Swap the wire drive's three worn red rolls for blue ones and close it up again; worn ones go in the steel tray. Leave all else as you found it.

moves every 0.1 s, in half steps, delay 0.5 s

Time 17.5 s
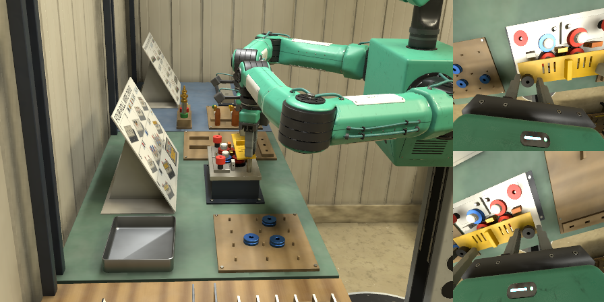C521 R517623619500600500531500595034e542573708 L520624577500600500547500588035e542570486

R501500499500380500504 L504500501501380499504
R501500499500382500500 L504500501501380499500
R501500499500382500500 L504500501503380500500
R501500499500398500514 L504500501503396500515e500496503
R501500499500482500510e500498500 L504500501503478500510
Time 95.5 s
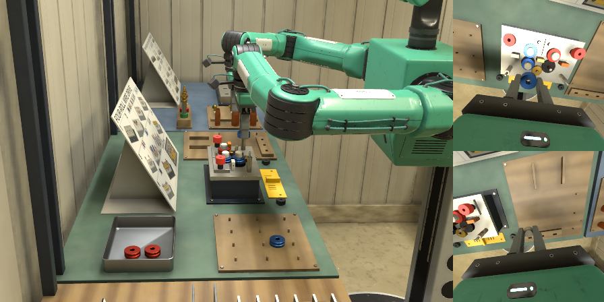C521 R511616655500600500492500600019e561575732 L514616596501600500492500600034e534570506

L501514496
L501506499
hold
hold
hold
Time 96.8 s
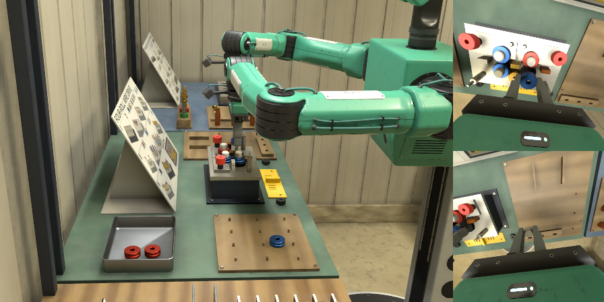C521 R511616655500600500492500600019e561575732 L511627605500600500493500600034e532575514

L501500499
L500500497
L500502497
L501506499
L501508499
L501508499
L501508499
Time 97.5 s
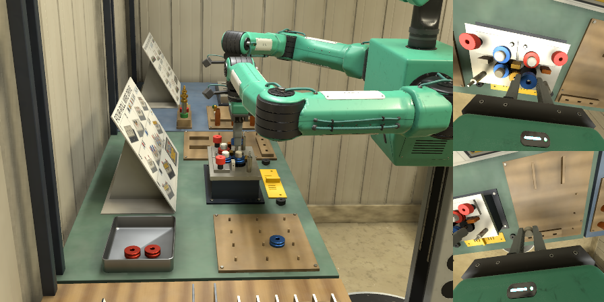C521 R511616655500600500492500600019e561575732 L511627605500600500493500600034e532575514

L501510499
L501508499
L501508499
L501508499
L501508499
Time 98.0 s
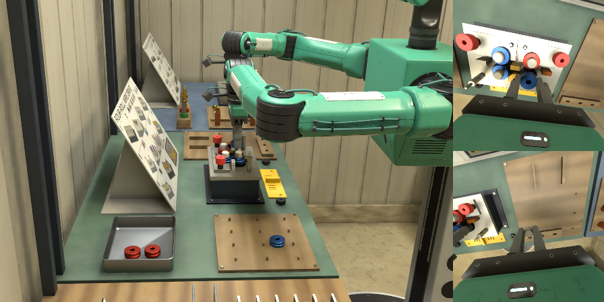C521 R511615655500600500492500600019e561575732 L511629605500600500493500600034e532577514

L501508499
L501508499
L501508499
L501508499
L501504499
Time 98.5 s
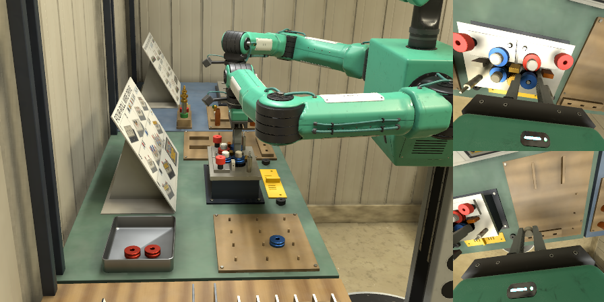C521 R511616655500600500492500600019e561575732 L511632605500600500493500600034e532578514

L501504499
hold
hold
L501498499
hold
hold
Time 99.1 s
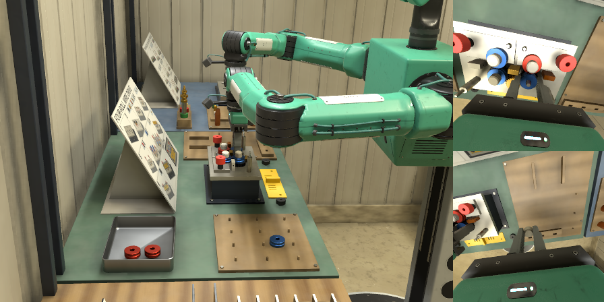C521 R511616655500600500492500600019e561575732 L511634605500600500493500600034e532579514

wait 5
L501498499500500500514
L501496499
L501484499
L503464497
L504438493
R503498494 L505420483
R503498479 L509428452
R503498456 L512452419
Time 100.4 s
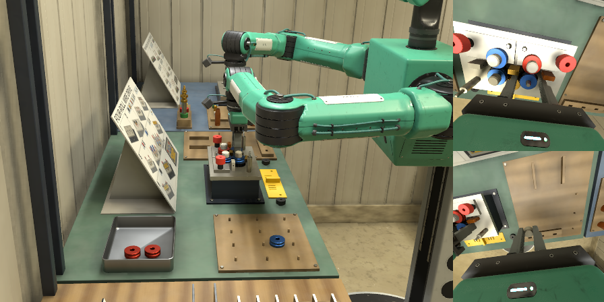C521 R511616655500600500492500600019e561575732 L511634605500600500493500600048e532578514

R503498423 L512476399
R503500402 L514492393
R504502392 L514500393
R506502391 L514502396
R506504391e444498416 L516502400
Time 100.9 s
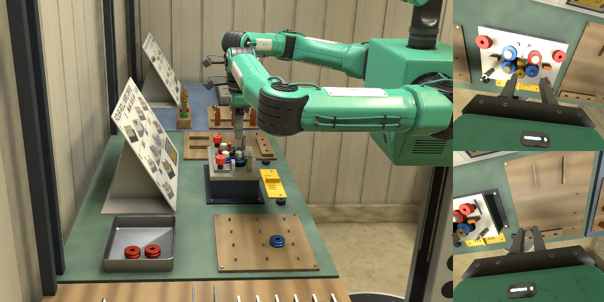C521 R511616653500600500492500600019e558575729 L512617598500600500493500600048e535570505

R507508392e450494413 L515500407
R506518402499502501500e457504420 L511500426e542504440
R504526419 L508500450e530498459
R502530453 L505498477
R504532481 L503500494
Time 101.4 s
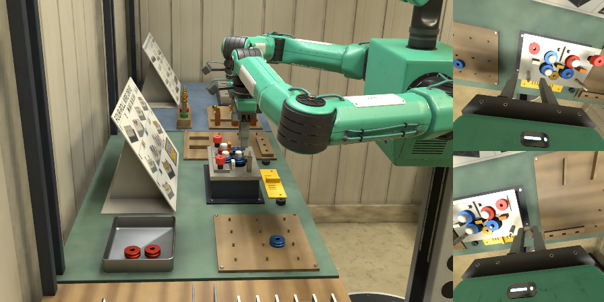C521 R511616626500600500492500600019e542575709 L515616570500600501493499600048e546572480

R501522499
R501512501
hold
hold
hold
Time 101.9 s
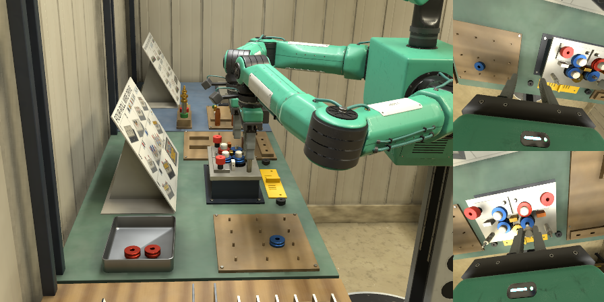C521 R512623605500600500493500600019e535577695 L517616555500600501493499600048e553572470

hold
hold
hold
R503500503 L503498503
L502498504
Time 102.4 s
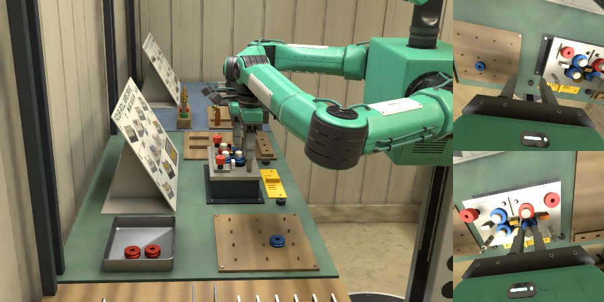C521 R512626605500600500493500600019e535578695 L517616555500600500493500600048e553572470

R503498503
hold
R501498501
hold
R501500501
R501502501
R501504501
R501506501
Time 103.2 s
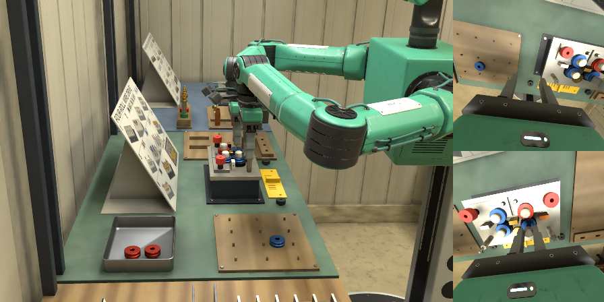C521 R512626605500600500493500600019e535578695 L517616555500600500493500600048e553572470

R501508501
R503508500
R503508500
R501508501
R501508501
R501508501
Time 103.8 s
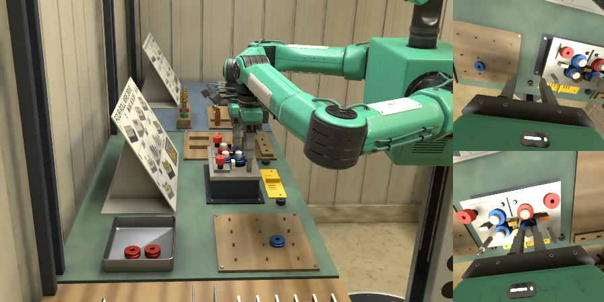C521 R512627605500600500493500600019e535579695 L517616555500600500493500600048e553572470

R501514501 L501500501
R501518501 L501500501
R501520501
R501500501
hold
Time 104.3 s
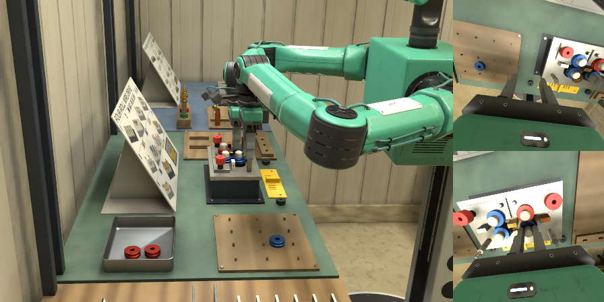C521 R512629605500600500493500600019e535580695 L517616555500600500493500600048e553572470

hold
hold
hold
hold
R501496501
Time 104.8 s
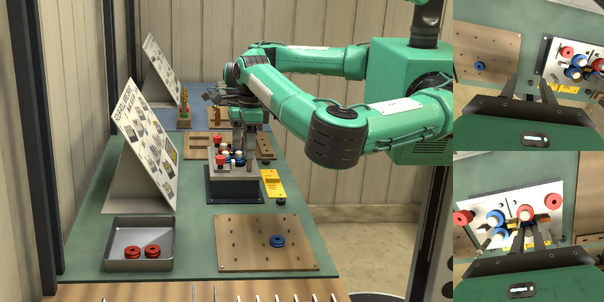C521 R512629605500600500493500600019e535580695 L517617555500600500493500600048e553572470

hold
R501494501
hold
hold
R501498501
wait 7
R501498501500500500514
R501498501500500500513
hold
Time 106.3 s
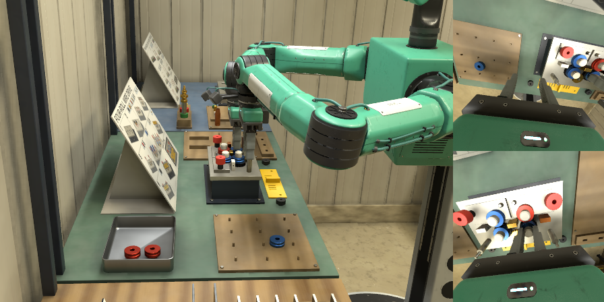C521 R512629605500600500493500600019e535580695 L517616555500600500493500600048e553572470

hold
R503494500
R503478500
R497462500
R476460499
R459474497
R459502497
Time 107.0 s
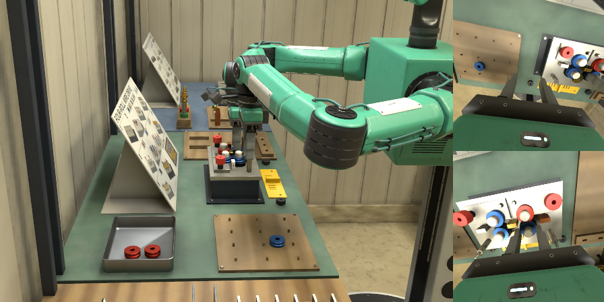C521 R512629605500600500493500600032e535580695 L517616556500600500493500600048e553572470

R470524500
R487530502
R499526501
R503518500
R503510500
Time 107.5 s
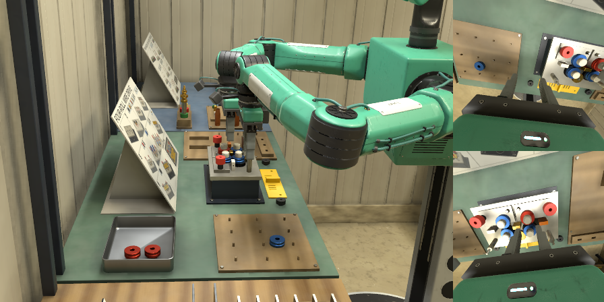C521 R504623605500600500493500600032e534577692 L517616555500600500493500600048e553572470

hold
R501500501
R501498501500500500468
hold
hold
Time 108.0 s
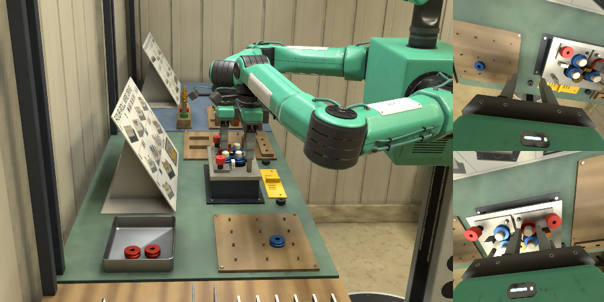C521 R502629605500600500493500600032e534580692 L517616556500600500493500600048e553572470

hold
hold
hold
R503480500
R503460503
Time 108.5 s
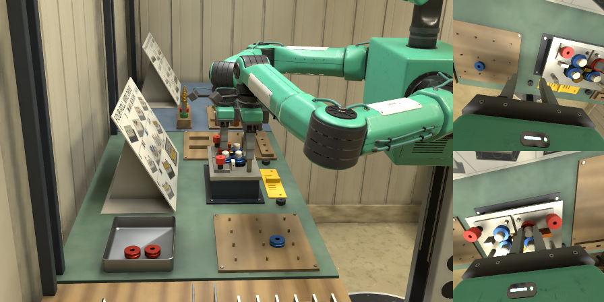C521 R502629605500600500493500600019e534580692 L517616555500600500493500600048e553572470

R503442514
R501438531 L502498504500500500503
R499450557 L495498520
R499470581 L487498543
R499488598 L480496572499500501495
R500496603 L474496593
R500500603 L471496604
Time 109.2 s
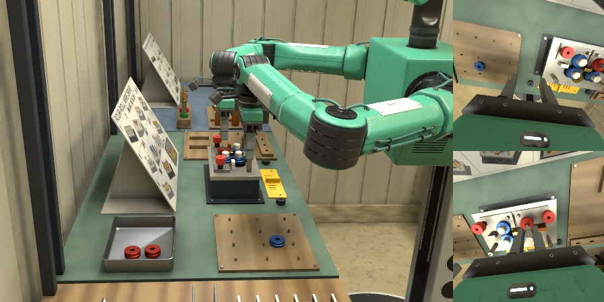C521 R502619608500600500493500600019e535575694 L517616556500600500493500600048e552572470

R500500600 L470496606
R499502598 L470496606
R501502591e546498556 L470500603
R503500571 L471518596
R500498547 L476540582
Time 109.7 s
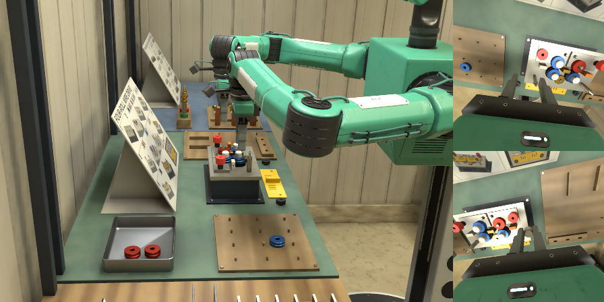C521 R502615633500600499493501600019e545574714 L511616575500600500492501600046e541571488

R499498521 L486558547
L495564514
R503496494501500501500 L500552497
L501536496
R503498500 L503522500
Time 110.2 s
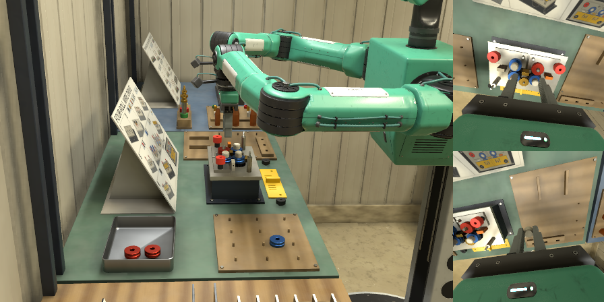C521 R501616654500600499493501600019e556574728 L503620603500600499492501600046e532573515

L503514500
hold
L501500496
L503498497501500499460
L501498499501500499460
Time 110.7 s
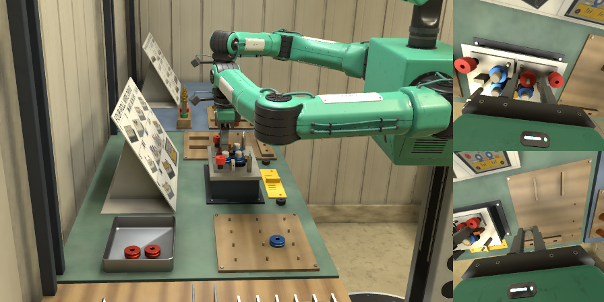C521 R501616655500600500493500600019e557574728 L502633605500600500492500600046e532579517

L501498499500500500460
L501498501501500501490
L501498501501500501490
L501498501500500500490
hold
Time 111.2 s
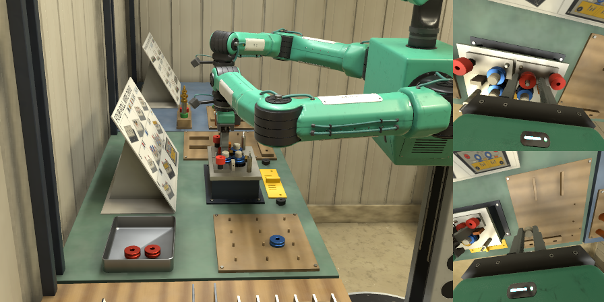C521 R501616655500600500493500600019e557574728 L502634604501600500492500600035e532580516

hold
L501498501501500501500
hold
hold
hold
hold
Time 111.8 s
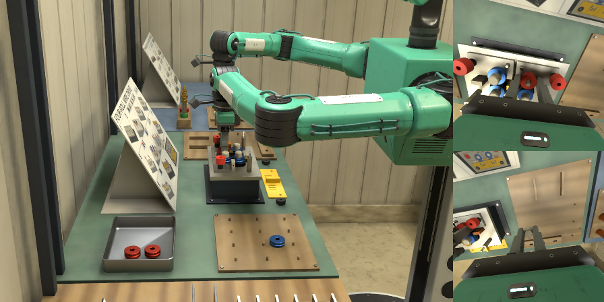C521 R501616655500600500493500600019e557574728 L502634604500600500493500600035e532580517

R503498497
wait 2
R501498499
hold
L501496501
L501480501
L500458500
L500430494
L495416482
L485432451
L477456422e513474444
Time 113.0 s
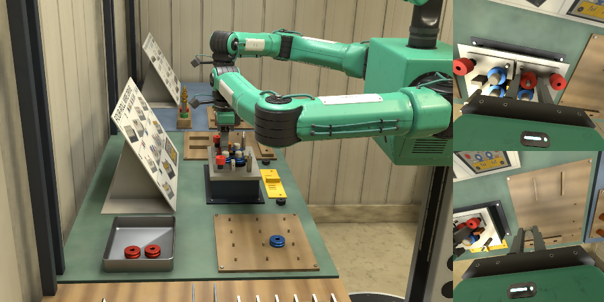C521 R501616655500600500493500600019e557574728 L502633604501600500493500600035e532579516

L471480402500498500500
L471494399
L469502401500498500500
L468502402500496500500
L469502401
